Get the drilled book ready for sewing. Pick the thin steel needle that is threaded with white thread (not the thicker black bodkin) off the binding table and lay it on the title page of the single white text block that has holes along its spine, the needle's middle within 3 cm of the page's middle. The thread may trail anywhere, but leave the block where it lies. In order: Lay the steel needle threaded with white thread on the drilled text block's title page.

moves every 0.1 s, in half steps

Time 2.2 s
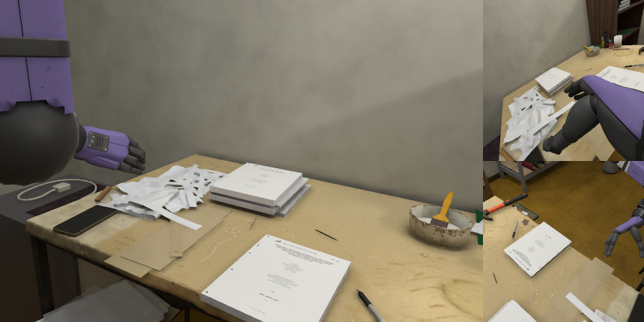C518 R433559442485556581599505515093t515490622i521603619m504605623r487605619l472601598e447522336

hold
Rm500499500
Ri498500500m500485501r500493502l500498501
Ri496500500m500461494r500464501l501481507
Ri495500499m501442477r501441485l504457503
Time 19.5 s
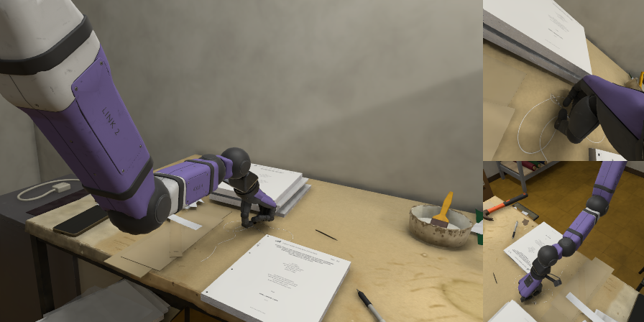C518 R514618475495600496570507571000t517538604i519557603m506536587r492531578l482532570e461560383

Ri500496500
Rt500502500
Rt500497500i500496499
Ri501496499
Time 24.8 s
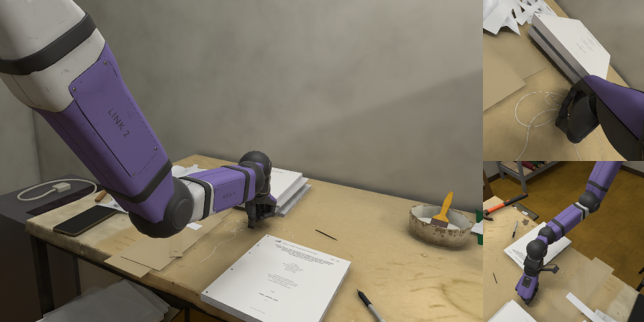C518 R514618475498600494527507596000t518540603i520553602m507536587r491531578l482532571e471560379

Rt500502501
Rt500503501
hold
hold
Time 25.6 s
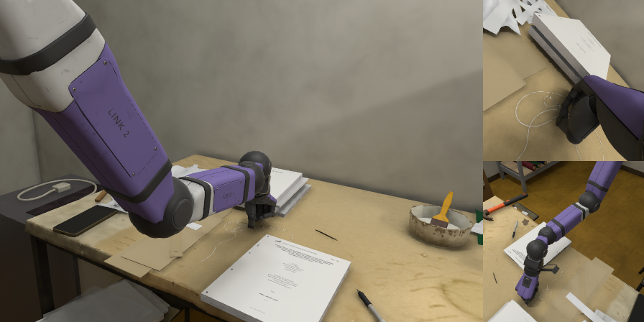C518 R514618475498600494527507596000t518541602i520551602m507535584r491531576l482531569e471560379

Rm500498496r500499496l502499496
Rt501504499i501496497m500498496r500499496l502499496
R498498498t500503500i500497499m500498496r500499496l501500497
R498492498m500499497r500499496
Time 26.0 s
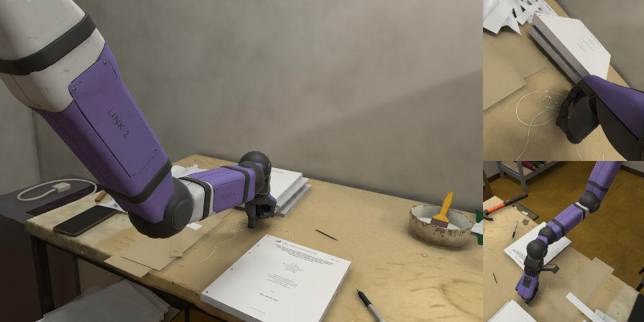C518 R514618475498600493527507596000t518542602i520550601m507533580r492530573l483530564e471560379

R500490500m500501498
R502492502i501497498r500500497
R500492502l500501501
R498492500t501505498i501496497
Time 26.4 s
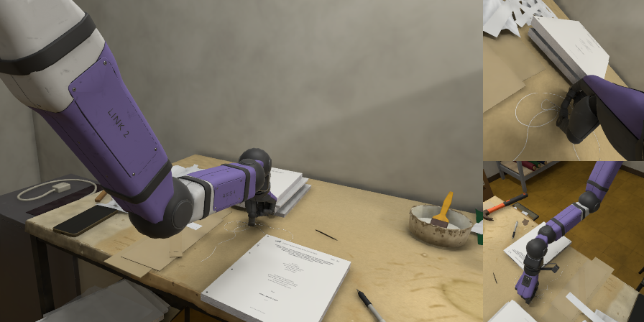C518 R514616475498600494527507596000t517541604i521550602m507534578r492529571l483530562e471560379

R498490500t501504497i499499498r500500499
R500488502t501505497r500500499
R502484502t502506496i500497497m500500499r500500498l501500500
R502482500t502507496i501495497m500499497r500500497l501500498
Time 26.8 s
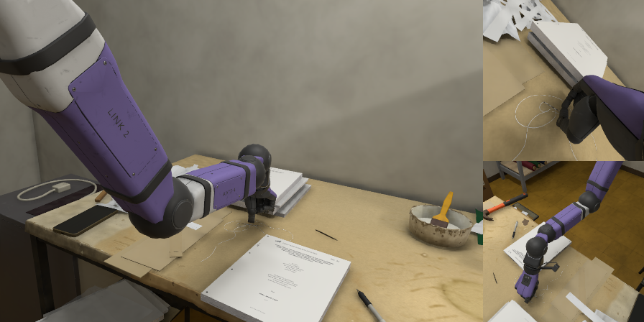C518 R514614475498600494527507596000t517541603i520551601m507534578r492529570l483531563e471560379

R500488498t502508495i501494496m500499496r500499496l501500497
R500496500m500499496r500499496l501500497
R500500500m500499496r500500496l501500497
Rm500500496r500500496
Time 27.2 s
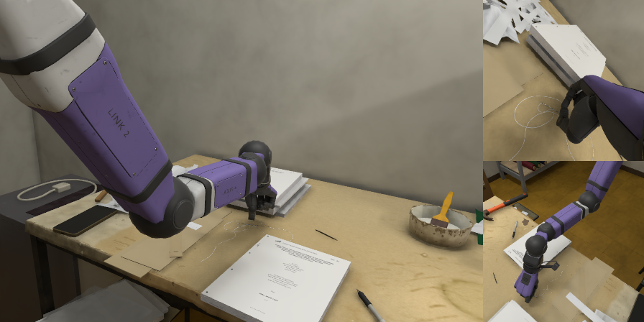C518 R514612475498600493527507596000t517542603i521551601m507532573r492529567l483531559e471559379

Rl500500499
R500502500500494500500t501506497i500496497m500500501r499500500l500500501
R502504502500486500500t501500500i499502500m500501508r499500503l501499505
R504506501500478500500t501494502i499508503m499503513r499502510l500500507
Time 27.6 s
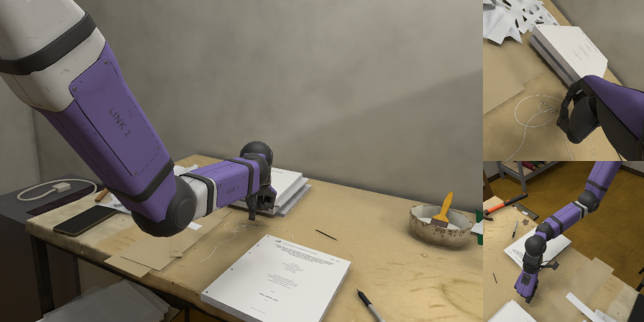C518 R514612475498600493522507597000t517541603i521551601m507532573r492529566l483530559e472559379

R502506500500474500500t500493501i498510503m499504511r500501508l500502511
R498508498500470502500t500494500m499503508
R498508500500470502500i498504501m500501505r500501503
R502508502500472500500i499501500m500500502r500501503
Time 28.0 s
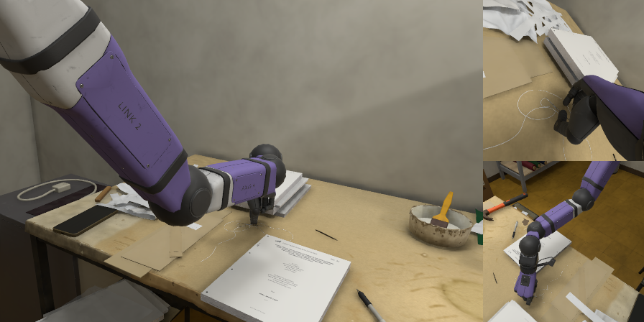C518 R514614475499600493501507600000t517535604i519561604m506536585r492530575l482532568e478555382

R502506502500476500500m500500502l500501502
R500506502500480500500
R500508500500486500500
R500510498l500500501
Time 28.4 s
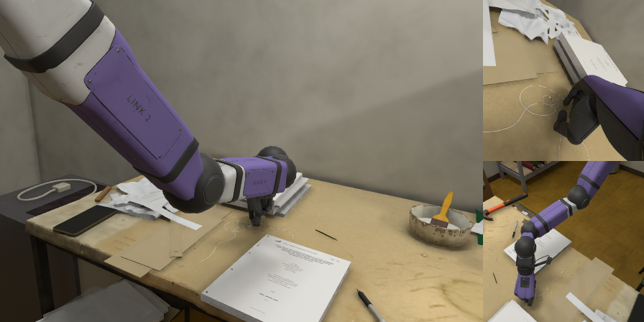C518 R514616475501600493486507599000t517534604i519561604m506536587r492531578l482533570e483551385

R500512498500498502500
R500512500
R500510500
R498508498
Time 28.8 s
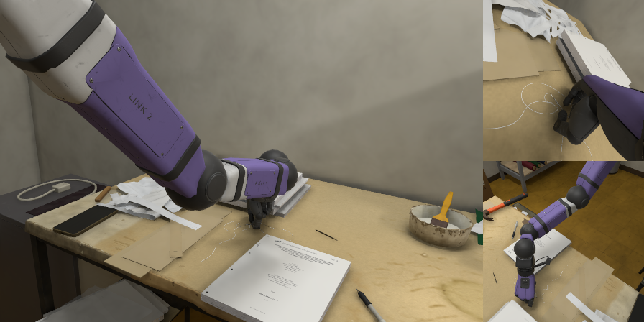C518 R514618475500600493485507599000t517534604i519560603m506536587r492531578l482532570e483550385

Ri499502501
R498506498i499502502
Ri499503502
Rt500501500i499501502
Rt500505500i500497501
hold
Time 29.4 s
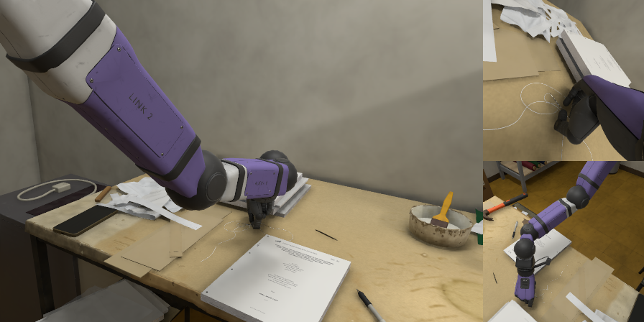C518 R514618476500600493485507599000t517537604i519558603m506536587r492531578l482532570e483550385

R499506496i500497500
Rt500503500i500496500
hold
Rt500497501i500496500
